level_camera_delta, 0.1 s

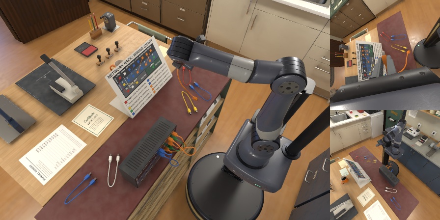R 78 642 700, 12 78 62, 82 28 -50, 13. Base. Camera 2005, 0 82 58, 100 0 0

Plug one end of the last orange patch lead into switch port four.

R500493494501496500487 B500500500
